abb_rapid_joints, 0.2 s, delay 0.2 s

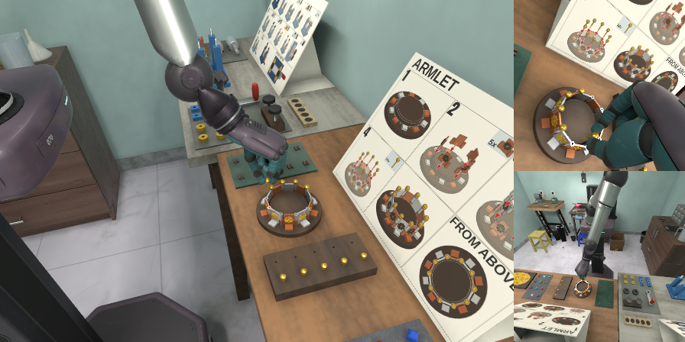R joints -32 54 -27 124 12 -23 24, 470 -5 91, -3 -10 -99, 95 -31 0, 0, tips 15 37 124, 16 57 125, 7 45 63, -10 43 56, -22 42 51. Torso joints 808. Base. Camera 357 -486 525, 15 75 -64, 97 -24 -7
MoveAbsJ [-31.6,53.7,-26.7,124.4,11.8,-23.0,24.3], vmax, fine, tool0;
g_MoveTo 0.0;
Set_thumb [14.8,37.3,124.2];
Set_index [16.0,56.8,125.0];
Set_middle [6.7,45.3,63.0];
Set_ring [-10.2,43.0,56.2];
Set_little [-22.0,41.7,51.1];
Set_torso [807.5];
Set_base [0.0,0.0,0.0];

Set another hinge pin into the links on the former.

MoveAbsJ [-32.0,54.7,-26.3,124.5,12.4,-23.8,24.6], vmax, fine, tool0;
Set_thumb [16.2,51.2,119.3];
Set_index [18.0,43.2,119.6];
Set_middle [6.6,45.3,62.8];
Set_ring [-10.3,43.0,56.4];
Set_little [-21.7,41.7,50.9];
Set_base [0.0,-0.1,0.0];
